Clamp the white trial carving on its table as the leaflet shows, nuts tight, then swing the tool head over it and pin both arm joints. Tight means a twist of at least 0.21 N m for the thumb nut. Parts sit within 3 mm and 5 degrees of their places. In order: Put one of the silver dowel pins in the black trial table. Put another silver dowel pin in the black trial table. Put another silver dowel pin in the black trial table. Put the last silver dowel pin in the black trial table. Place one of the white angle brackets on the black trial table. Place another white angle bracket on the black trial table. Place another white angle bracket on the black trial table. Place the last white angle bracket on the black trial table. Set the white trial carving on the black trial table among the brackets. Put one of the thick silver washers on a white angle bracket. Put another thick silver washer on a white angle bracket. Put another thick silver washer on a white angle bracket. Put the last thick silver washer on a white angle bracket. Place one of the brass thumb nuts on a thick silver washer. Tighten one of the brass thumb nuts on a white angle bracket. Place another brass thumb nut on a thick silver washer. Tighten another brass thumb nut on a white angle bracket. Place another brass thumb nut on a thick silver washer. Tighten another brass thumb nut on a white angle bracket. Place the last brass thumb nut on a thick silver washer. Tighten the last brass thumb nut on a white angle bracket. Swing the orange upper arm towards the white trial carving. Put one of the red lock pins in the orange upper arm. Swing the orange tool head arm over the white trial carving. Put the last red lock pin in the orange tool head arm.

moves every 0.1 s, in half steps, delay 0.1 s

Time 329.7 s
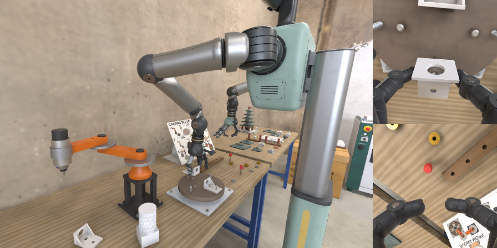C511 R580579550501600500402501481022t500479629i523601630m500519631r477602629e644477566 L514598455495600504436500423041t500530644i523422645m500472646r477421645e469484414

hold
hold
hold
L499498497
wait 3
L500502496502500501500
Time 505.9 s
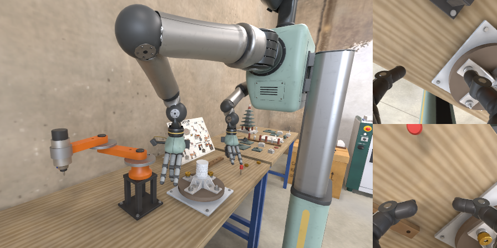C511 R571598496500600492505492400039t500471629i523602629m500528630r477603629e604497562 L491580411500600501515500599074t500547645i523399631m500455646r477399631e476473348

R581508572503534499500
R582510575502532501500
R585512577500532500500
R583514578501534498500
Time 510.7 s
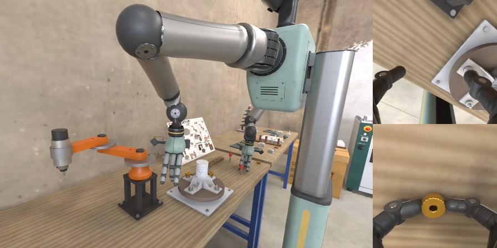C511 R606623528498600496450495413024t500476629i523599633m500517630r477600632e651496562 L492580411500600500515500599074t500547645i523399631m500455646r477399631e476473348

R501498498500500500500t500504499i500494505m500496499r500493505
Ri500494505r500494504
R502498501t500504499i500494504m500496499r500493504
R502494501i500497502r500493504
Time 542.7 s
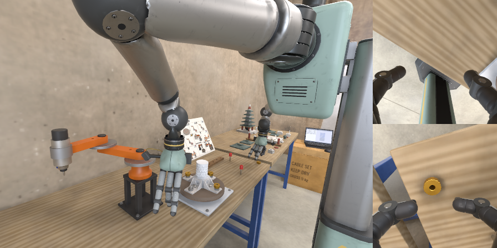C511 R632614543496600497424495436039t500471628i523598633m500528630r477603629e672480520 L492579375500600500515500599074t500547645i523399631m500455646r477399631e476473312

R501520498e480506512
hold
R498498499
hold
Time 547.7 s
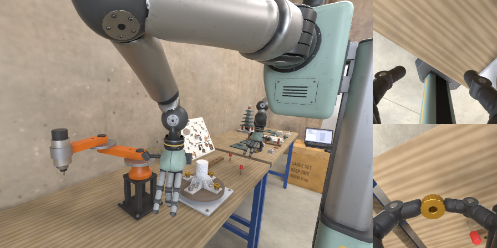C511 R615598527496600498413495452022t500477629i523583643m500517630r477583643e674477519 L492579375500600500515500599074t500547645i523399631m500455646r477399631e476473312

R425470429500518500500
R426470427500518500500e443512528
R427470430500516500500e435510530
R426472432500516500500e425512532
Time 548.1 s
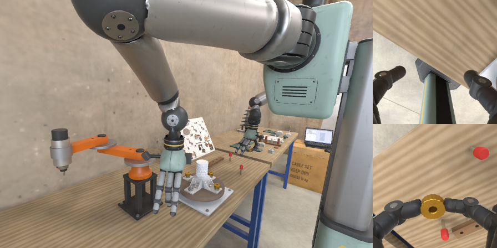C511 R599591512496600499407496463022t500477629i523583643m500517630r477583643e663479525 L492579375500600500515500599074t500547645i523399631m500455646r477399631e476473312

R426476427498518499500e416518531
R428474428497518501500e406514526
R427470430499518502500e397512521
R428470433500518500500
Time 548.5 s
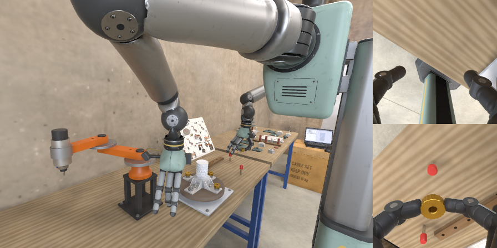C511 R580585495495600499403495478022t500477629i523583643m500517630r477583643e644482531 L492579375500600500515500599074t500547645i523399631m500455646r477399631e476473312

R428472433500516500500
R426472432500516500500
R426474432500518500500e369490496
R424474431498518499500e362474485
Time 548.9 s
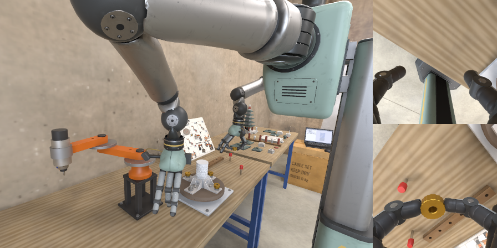C511 R566580483495600499401495488022t500477629i523583643m500517630r477583643e617483532 L492580375500600500515500599074t500547645i523399631m500455646r477399631e476473312

R424474431500518500500e363464475
R426476427500518500500e368468461
R426478427500518500500e374460451
R428480428499518502500e390472444
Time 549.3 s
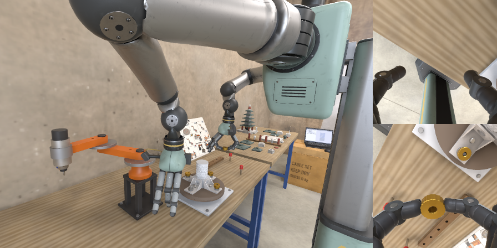C511 R547575465496600500400496504022t500477629i523583643m500517630r477583643e588476524 L491580375500600500515500599074t500547645i523399631m500455646r477399631e476473312

R428484428499516502500e405492441
R429488429499516502500e415496439
R427492430499518502500e415482430
R427498430499518502500e419482423
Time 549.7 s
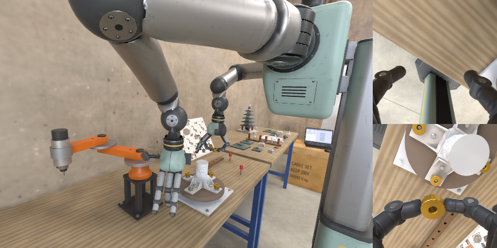C511 R532573452495600501401495515022t500477629i523583643m500517630r477583643e568473510 L491580375500600500515500599074t500547645i523399631m500455646r477399631e476473312

R426508432500518500500
R428520435500518500500
R434538441499518502500
R444558448499518502500
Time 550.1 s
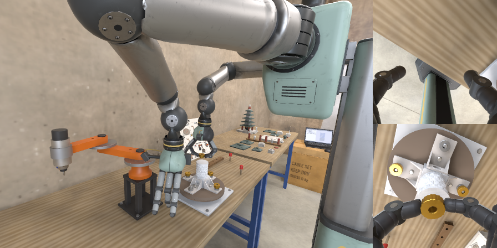C511 R516578438496600501404496529022t500477629i523583643m500517630r477583643e554477494 L491580375500600500515500599074t500547645i523399631m500455646r477399631e476473312

R460572460501516503500
R476582473501512503500
R489578487499508502500
R499564497499504502500e509564484
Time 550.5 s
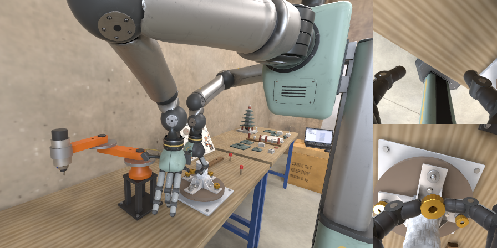C511 R509596431496600502408496538022t500477629i523583643m500517630r477583643e550489483 L491580375500600500515500599074t500547645i523399631m500455646r477399631e476473312

R504548500e512558491
R504534500
R503518499
R503506499
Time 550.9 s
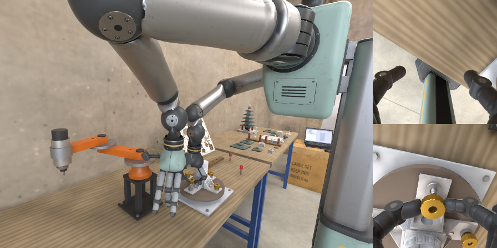C511 R509603431496600502408496538022t500477629i523582643m500517630r477583643e552497481 L491580375500600500515500599074t500547645i523399631m500455646r477399631e476473312

hold
R502498501502502501500
hold
hold
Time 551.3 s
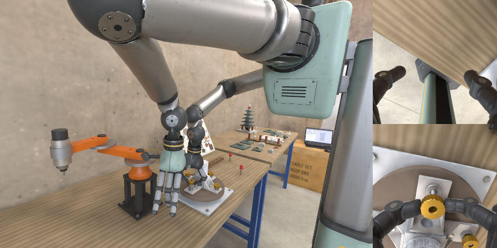C511 R509603431496600502408495539022t500477629i523582643m500517630r477583643e552498481 L491580375500600500515500599074t500547645i523399631m500455646r477399631e476473312

hold
hold
hold
R504498500
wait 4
R500500500
R498504499
R498506499e503514495
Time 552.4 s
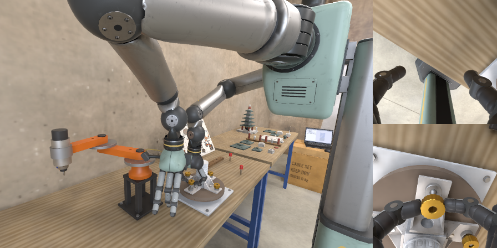C511 R508604431496600502408495539022t500477629i523582643m500517630r477583643e552498481 L491580375500600500515500599074t500547645i523399631m500455646r477399631e476473312

R500508500e506520497
R502508501e508520498
R502508501
R503508499
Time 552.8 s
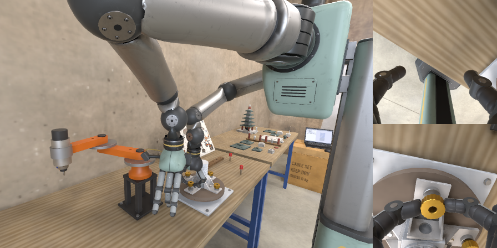C511 R508606431496600502408495539022t500477629i523582643m500517630r477583643e553502480 L491580375500600500515500599074t500547645i523399631m500455646r477399631e476473312

R503506499
R502504501
R502502501
R502500501
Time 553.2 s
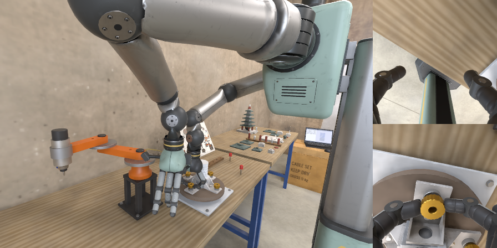C511 R508607431496600502408495539022t500477629i523582643m500516630r477583643e553502480 L492580375500600500515500599074t500547645i523399631m500455646r477399631e476473312

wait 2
Rt500502500m500496499
Rt500501500m500499500
Rt500499500m500501500
hold
Rt500499500m500501500
Rt500499500m500501500
Rt500496500m500504500
Rt500492501i500507496m500509500r500507496
Rt500488501i500513491m500512500r500512492
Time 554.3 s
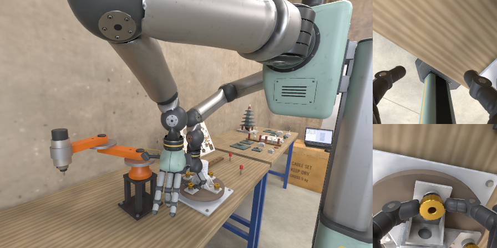C511 R508607431496600502408495539034t500471629i523585642m500523631r477585641e554503480 L491580375500600500515500599074t500547645i523399631m500455646r477399631e476473312

Rt500489505i500513491m500513502r500515490
Rt500489509i500513491m500513507r500513491
Rt500491512m500512511r500509493
Rt500491512i500506495m500509513r500505496
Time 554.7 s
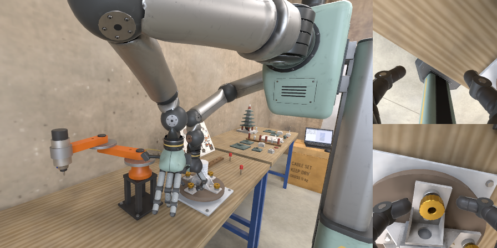C511 R508607431496600502408495539063t500459638i523600631m500539639r477600631e553503480 L491580375500600500515500599074t500547645i523399631m500455646r477399631e476473312

Rt500490508m500509509
Rt500489504i500502498m500511505r500502498
Rt500493501r500501499
hold
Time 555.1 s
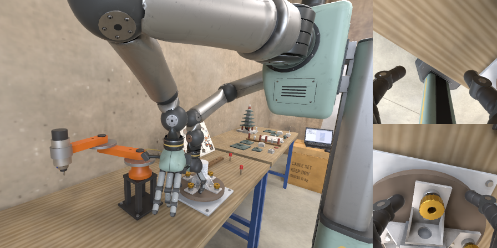C511 R508607431496600502408495539083t500449645i523599632m500549646r477602629e553502480 L491580375500600500515500599074t500547645i523399631m500455646r477399631e476473312

hold
Rt500499500
Rt500501500i500503497
R500494504498500499500
R488480521497500494500
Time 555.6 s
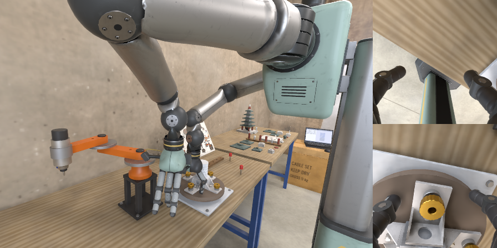C511 R508607431496600502408496539086t500447645i523600631m500551646r477602629e554502480 L491580375500600500515500599074t500547645i523399631m500455646r477399631e476473312

R475470532496500491500
R471478516
R469492490
R470498476
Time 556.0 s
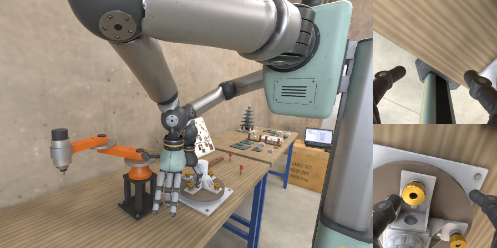C511 R502603435500600500408500539086t500448645i523600631m500551646r477602629e551500478 L491580375500600500515500599074t500547645i523399631m500455646r477399631e476473312

R467498477500500500500
R466500488
R468502505t500504501
R476500523t500504501
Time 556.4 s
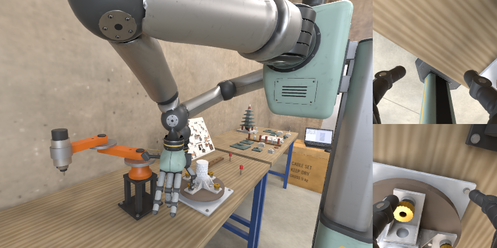C511 R494604431501600500408501539088t500446645i523600631m500551646r477602629e548499469 L491580374500600501515500599074t500547645i523399631m500455646r477399631e476473312

R486498533t500504501
R502496542
R520498547
R534500537e513494543
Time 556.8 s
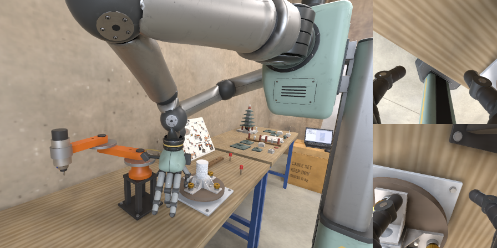C511 R493603438500600500408500540082t500452646i523600631m500551646r477602629e549499473 L491580375500600500515500599074t500547645i523399631m500455646r477399631e476473313

R539500520t500497499
R539500496t500495499
R530500478
R519498462
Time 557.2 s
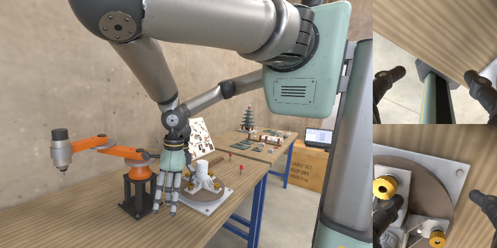C511 R500604440500600500408500539083t500451645i523600631m500551646r477602629e552499479 L492579375500600500515500599074t500547645i523399631m500455646r477399631e476473312

R505498455t500495500
R487496449
R472496459
R465498481t500504500
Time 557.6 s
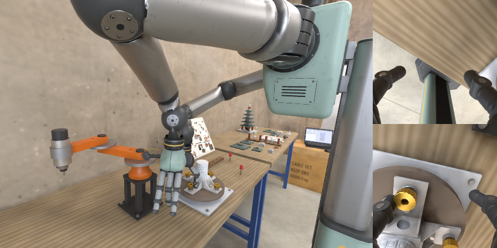C511 R498604431501600500408501538091t500442644i523600631m500551646r477602629e549500472 L492580375500600500515500599074t500547645i523399631m500455646r477399631e476473312

R467498502t500506500
R477498521t500504500
R490500535
R505500541
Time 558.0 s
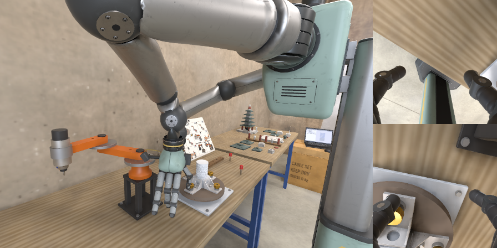C511 R492604433501600499408501539087t500447644i523600631m500551646r477602629e548499469 L491580375500600500515500599074t500547645i523399631m500455646r477399631e476473312

R521500546t500501501
R534500534t500497500
R540498518e513496539
R539496496t500494500e509494525
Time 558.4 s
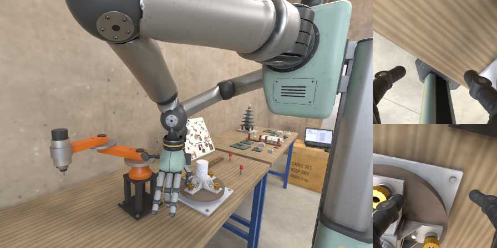C511 R496604441500600500408500539082t500452645i523600631m500551646r477602629e551499478 L491580375500600500515500599074t500547645i523399631m500455646r477399631e476473312

R531496476t500494500
R518498464
R505498455t500496500
R486498451
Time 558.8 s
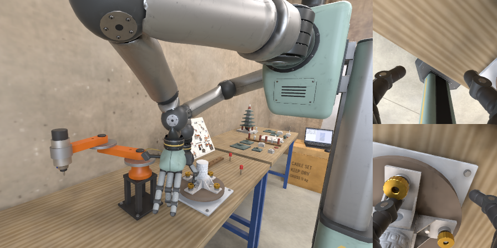C511 R501604437501600500408501538088t500445645i523600631m500551646r477602629e551499477 L492579375500600500515500599074t500547645i523399631m500455646r477399631e476473312

R473498462t500502500
R466496483t500504500
R467496502t500505500
R478498520
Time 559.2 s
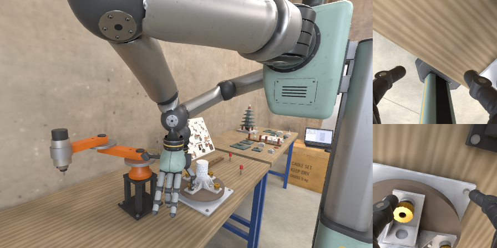C511 R494604431501600500408501539089t500445645i523600631m500551646r477602629e548499469 L491580374500600501515500599074t500547645i523399631m500455646r477399631e476473312

R489498533t500503500
R503498540
R518500546
R533500536
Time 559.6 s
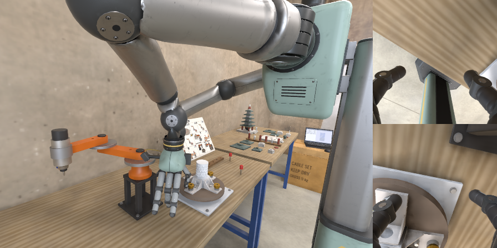C511 R492604438500600500408500540082t500451645i523600631m500551646r477602629e549499473 L491580375500600500515500599074t500547645i523399631m500455646r477399631e476473312

R539500520t500496500
R539500499t500494500
R533498477t500494500e502500505
R519498462t500495500
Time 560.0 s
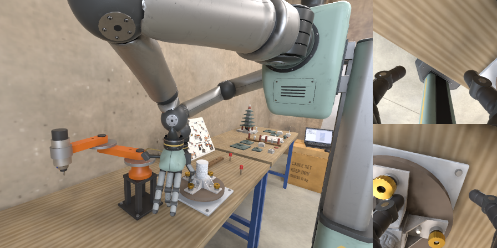C511 R499604440500600500408500539084t500450645i523600631m500551646r477602629e552499479 L492579375500600500515500599074t500547645i523399631m500455646r477399631e476473312

R506498455
R498496462t500497499
Rt500501500
Rt500503500
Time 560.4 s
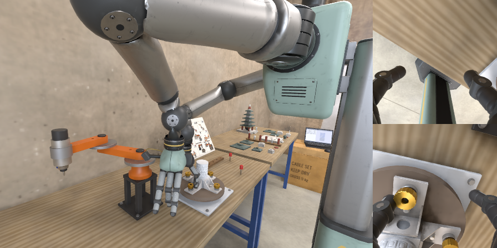C511 R500604434501600500408501538091t500442644i523600631m500551646r477602629e551500476 L492580375500600501515500599074t500547645i523399631m500455646r477399631e476473312

Rt500504500
Rt500506500
R495498493
R484498480t500507501
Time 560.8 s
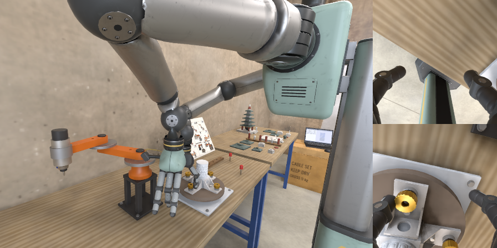C511 R500604434501600500408501539091t500442644i523600631m500551646r477602629e550500475 L492580375500600500515500599074t500547645i523399631m500455646r477399631e476473312

R472496480t500508501
R465496492t500509501
R471496511t500509501
R482496529
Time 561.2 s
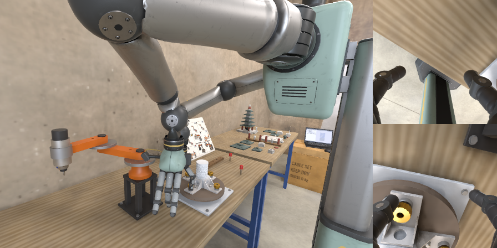C511 R494604431501600500408501539087t500447645i523600631m500551646r477602629e548499469 L491580374500600501515500599074t500547645i523399631m500455646r477399631e476473312

R498496537
R513498543
R526498540t500499500
R534498526t500497500
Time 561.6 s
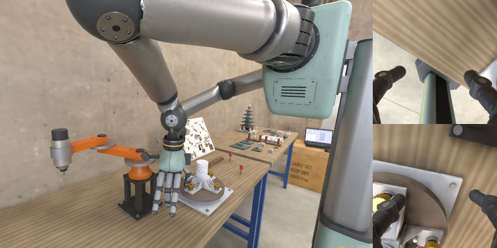C511 R494603440501600500408501539080t500453645i523600631m500551646r477602629e550499475 L491580375500600500515500599074t500547645i523399631m500455646r477399631e476473312

R533498507t500495499e511496526
R534498489t500495499
R524498472
R512500458t500495500
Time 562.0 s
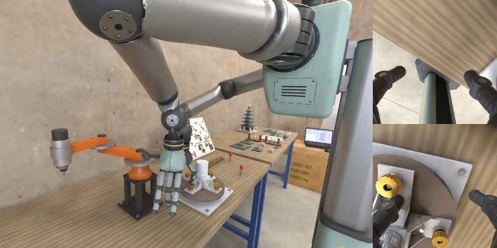C511 R500603439500600500408500539083t500451645i523600631m500551646r477602629e552499480 L492580375500600500515500599074t500547645i523399631m500455646r477399631e476473312

R495500451
R478498453
R467496473
R465496490t500505500
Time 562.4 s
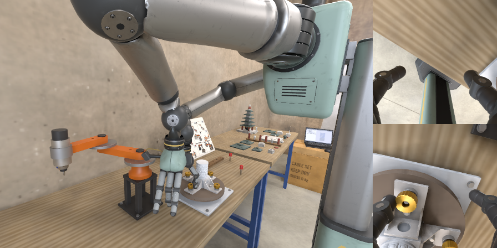C511 R498604431501600500408501538091t500442644i523600631m500551646r477602629e549500471 L492580375500600500515500599074t500547645i523399631m500455646r477399631e476473312

R473498512t500506500
R482500529t500505500
R497500539
R512500545t500503501
